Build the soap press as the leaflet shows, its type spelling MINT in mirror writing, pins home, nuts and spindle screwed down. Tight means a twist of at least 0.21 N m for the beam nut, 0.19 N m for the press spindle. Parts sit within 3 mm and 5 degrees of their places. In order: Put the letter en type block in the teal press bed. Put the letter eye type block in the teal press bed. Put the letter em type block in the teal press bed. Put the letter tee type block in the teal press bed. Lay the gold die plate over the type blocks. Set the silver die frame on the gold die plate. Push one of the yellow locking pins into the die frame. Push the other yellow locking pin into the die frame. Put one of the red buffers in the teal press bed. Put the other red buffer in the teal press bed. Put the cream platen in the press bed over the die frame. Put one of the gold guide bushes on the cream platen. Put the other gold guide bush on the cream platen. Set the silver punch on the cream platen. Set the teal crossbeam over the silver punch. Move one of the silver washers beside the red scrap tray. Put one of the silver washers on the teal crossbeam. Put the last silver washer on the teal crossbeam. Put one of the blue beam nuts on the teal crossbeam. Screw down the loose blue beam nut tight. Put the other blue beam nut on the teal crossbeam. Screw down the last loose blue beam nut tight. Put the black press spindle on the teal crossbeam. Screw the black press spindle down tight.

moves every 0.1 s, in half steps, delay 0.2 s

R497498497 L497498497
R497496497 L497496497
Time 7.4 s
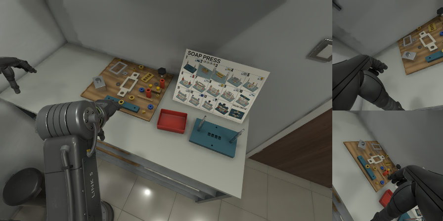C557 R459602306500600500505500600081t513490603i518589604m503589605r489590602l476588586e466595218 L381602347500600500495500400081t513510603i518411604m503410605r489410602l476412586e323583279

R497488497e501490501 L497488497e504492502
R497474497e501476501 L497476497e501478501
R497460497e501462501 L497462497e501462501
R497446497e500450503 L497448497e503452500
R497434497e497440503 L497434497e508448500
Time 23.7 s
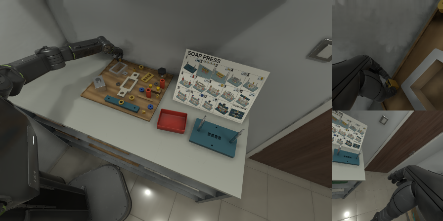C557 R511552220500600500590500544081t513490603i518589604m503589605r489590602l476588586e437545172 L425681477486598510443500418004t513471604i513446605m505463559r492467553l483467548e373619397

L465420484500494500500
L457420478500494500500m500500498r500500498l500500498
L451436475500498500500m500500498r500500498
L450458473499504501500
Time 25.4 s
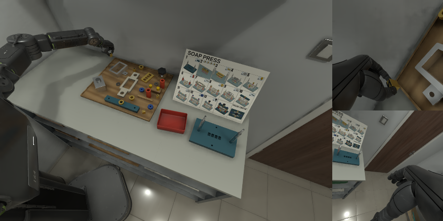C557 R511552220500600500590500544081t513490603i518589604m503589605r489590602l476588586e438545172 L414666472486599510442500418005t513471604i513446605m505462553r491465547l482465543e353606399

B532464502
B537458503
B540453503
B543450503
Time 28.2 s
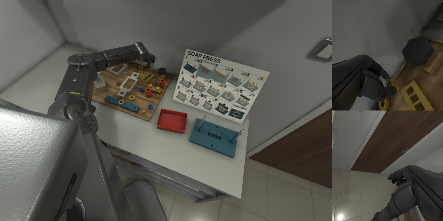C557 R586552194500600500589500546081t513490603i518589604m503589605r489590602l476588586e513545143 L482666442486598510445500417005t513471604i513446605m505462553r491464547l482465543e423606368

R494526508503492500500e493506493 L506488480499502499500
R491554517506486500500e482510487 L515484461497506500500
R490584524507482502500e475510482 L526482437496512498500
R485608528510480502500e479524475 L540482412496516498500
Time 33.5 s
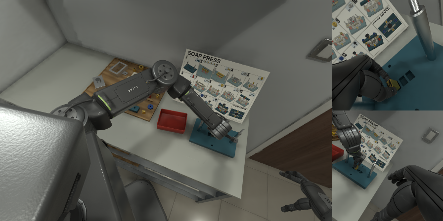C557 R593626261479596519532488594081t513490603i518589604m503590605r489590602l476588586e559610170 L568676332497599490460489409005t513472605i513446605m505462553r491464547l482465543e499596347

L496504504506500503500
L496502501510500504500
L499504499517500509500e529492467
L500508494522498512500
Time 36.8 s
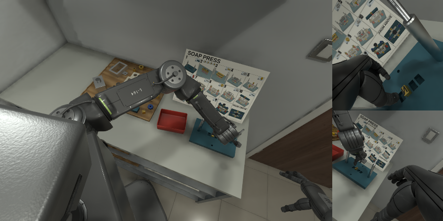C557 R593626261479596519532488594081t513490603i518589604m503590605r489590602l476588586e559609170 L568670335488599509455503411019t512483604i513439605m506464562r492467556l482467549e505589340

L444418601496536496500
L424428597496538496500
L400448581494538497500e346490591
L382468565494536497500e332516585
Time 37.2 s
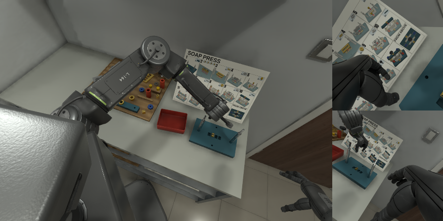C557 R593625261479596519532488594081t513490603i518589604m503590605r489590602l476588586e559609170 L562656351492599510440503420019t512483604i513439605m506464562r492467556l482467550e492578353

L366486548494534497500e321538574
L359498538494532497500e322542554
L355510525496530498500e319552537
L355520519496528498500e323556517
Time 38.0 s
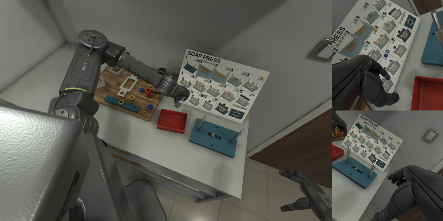C557 R593625261479596519532488594081t513490603i518589604m503590605r489590602l476588586e559609170 L523654365498600507416502446019t512483604i513439605m506464562r492467556l482467550e438586372

L361544508494524500500
L365550510494524500500
L370554508494522500500
L375556511494522500500
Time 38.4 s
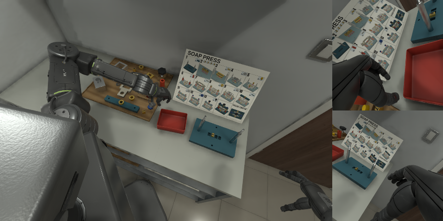C557 R593625261479596519532488594081t513490603i518589604m503590605r489590602l476588586e559609170 L501661367499600504410501457019t512483604i513439605m506464562r492467556l482467550e412594365

L389552511494520500500
L408548513496520498500
L435540510497516500500
L456532506497512500500
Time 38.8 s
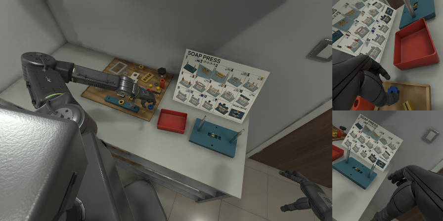C557 R593625261479596519532488594081t513490603i518589604m503590605r489590602l476588586e559610171 L483670368500600501405500468019t512483604i513439605m506464562r492467556l482467550e394596354

L477522502
L489512500500504500500
R499498499 L496504498
hold
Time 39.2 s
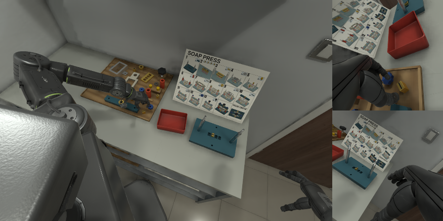C557 R593625261479596519532488594081t513490603i518589604m503590605r489590602l476588586e559610171 L476675370500600499403500474019t512483604i513439605m506464562r492467556l482467550e390593351

hold
L499498499
L500500497
L503510489
L505520482
L505528485
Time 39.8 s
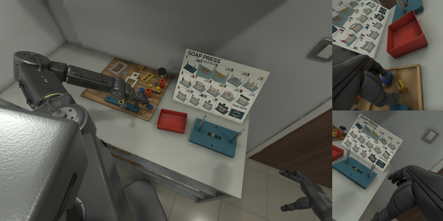C557 R593625261479596519532488594081t513490603i518589604m503590605r489590602l476588586e559609171 L476675370500600500403500475019t512483604i513439605m506464562r492467556l482467550e390593351

L503528489t500497500i500503500
L500522494t500495500i500505500
L499514499i500505500e514498512
L499506499t500496500i500505500
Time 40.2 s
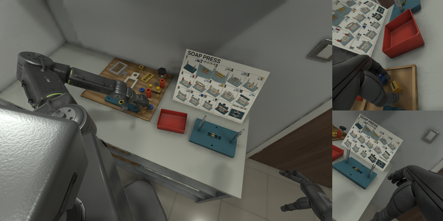C557 R593625261479596519532488594081t513490603i518589604m503590605r489590602l476588586e559609171 L476679368500600500403500475018t512482604i513440605m506464562r492467556l482467550e392595352

Lt500496500i500505500
Lt500496500i500505500
Lt500496500i500506500
Lt500498499i500503499
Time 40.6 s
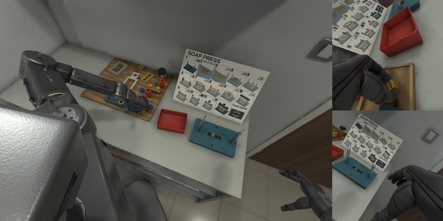C557 R593625261479596519532488594081t513490603i518589604m503590605r489590602l476588586e559609171 L477681367500600500403500475009t512477604i513446606m506464562r492467556l482467550e393595354

Lt501493498i501508497m500500499r500500499l501500499
Lt501487496i502513495m500500497r500500497l501500498
Lt502485495i503514495
Lt502484495m500500497l500500498
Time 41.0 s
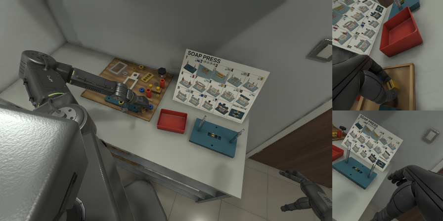C557 R593625261479596519532488594081t513490603i518589604m503590605r489590602l476588586e559609171 L477681367500600500403500475007t512476604i513449605m506464562r492467556l482467550e393594354

Li502514495m500500497r500500498l500500498
Lt501486496r500500498
L500498497m500500497r500500498l500500498
hold
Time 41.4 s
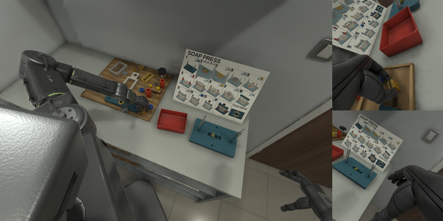C557 R593625261479596519532488594081t513490603i518589604m503590605r489590602l476588586e559609171 L477681367500600500403500475006t513474604i514449605m506464558r492467553l482467547e393594354

Lt502485496m500500497r500500498l500499498
hold
hold
Lm500499499r500499498l500499499
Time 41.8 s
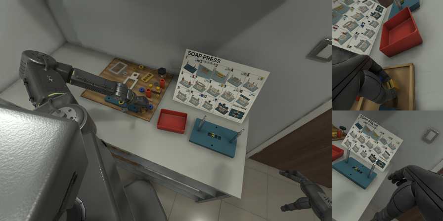C557 R593625261479596519532488594081t513490603i518589604m503590605r489590602l476588586e559609171 L477681367500600500403500475006t512474604i513449605m506464555r492467550l482466545e393595354

hold
L499494499
L500488497501498501500
L514478492501492504500
L536466485501484504500e517502515
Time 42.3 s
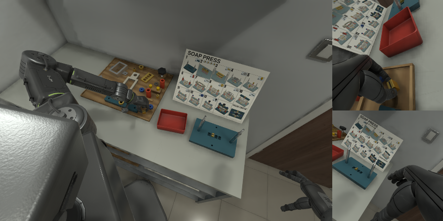C557 R593625261479596519532488594081t513490603i518589604m503590605r489590602l476588586e559609171 L477681367500600500403500475006t512474604i513449605m506463553r492466548l482465543e393594354

L566458476503478506500t502486495m500500499r500499499e546500536
L595452473504474504500
L618450470504472504500
L631450472504472504500
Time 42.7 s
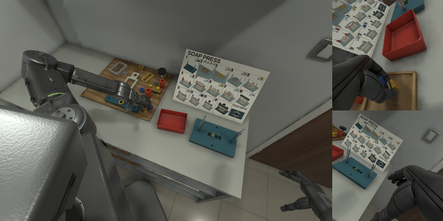C557 R593625261479596519532488594081t513490603i518589604m503590605r489590602l476588586e559610171 L481677366498600500405498469006t513474604i513449605m506463553r492466548l482465543e395595355

L635452476503472506500r500499500
L639452484504470507500
L642454489504470507500
L644454495504468507500
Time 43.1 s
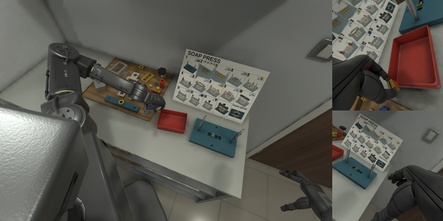C557 R593625261479596519532488594081t513490603i518589604m503590605r489590602l476588586e559609171 L500670362494600501411496455006t513474604i513449605m506463552r492465547l482465543e413594366

L644458498504466507500e677472511
L643464499503464506500e678468496
L644470495503462506500e682468479
L645476486503460509500
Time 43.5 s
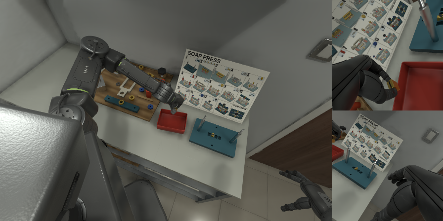C557 R593625261479596519532488594081t513490603i518589604m503590605r489590602l476588586e559609171 L522663361490599502420492441006t513474604i513449605m506463552r492464547l482465543e441591372

L642488469503458509500e681480444
L634502449501458507500e680490425
L623516429501460507500e673488407
L610526415500464506500e660496395
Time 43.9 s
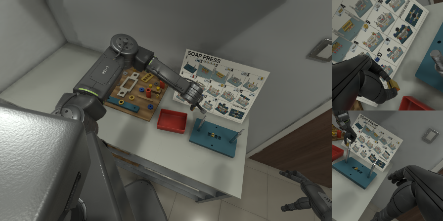C557 R593625261479596519532488594081t513490603i518589604m503590605r489590602l476588586e559609170 L545659359484599500435489425006t513474604i513449605m506463552r492464547l482465543e468587367

L594536402500468506500e643504386
L579544394500472503500e620514385
L562548397500476503500e597528393
L547546408500480500500
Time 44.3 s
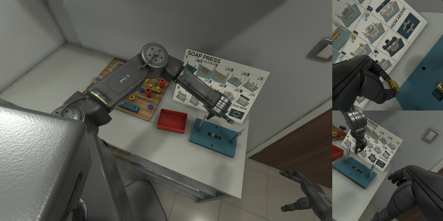C557 R593625261479596519532488594081t513490603i518589604m503590605r489590602l476588586e559609170 L563663347480598496452487413006t513474604i513449605m506463552r492464547l482465543e494585352

L531544429500486500500
L515540455
L505532476500496500500
hold
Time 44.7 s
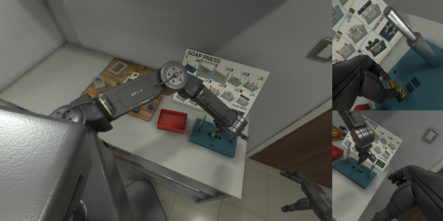C557 R594625261479596519532488594081t513490603i518589604m503590605r489590602l476588586e559609170 L572670332479598493463486408006t513474604i513449605m506463552r492464547l482465543e507590337

hold
hold
hold
hold
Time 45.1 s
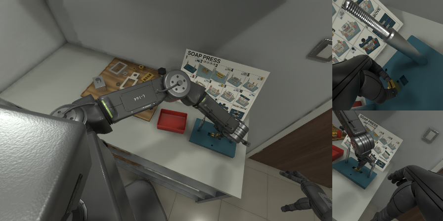C557 R593625261479596519532488594081t513490603i518589604m503590605r489590602l476588586e559609170 L573675329479598493465486407006t513474604i513449605m506463552r492464547l482465543e509593334

hold
hold
L494498503
hold
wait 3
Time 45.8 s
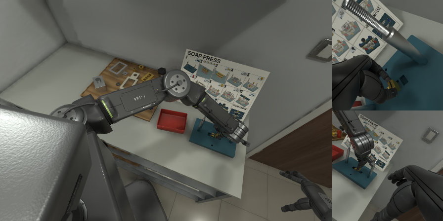C557 R593625261479596519532488594081t513490603i518589604m503590605r489590602l476588586e559609170 L572675329479598493465486408006t513474604i513449605m506463552r492464547l482465543e509593334

L497500503500502497500t500486496
L498502507502504496500
L497504508500504494500
L497504508
L496506504500502497500
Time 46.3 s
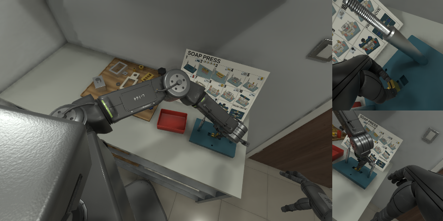C557 R593625261479596519532488594081t513490603i518589604m503590605r489590602l476588586e559609170 L573675330480598494463487408006t512474604i513449605m506463552r492464547l482465543e508593335

L499508501
L499508501
L500508500
L500504503500500497500
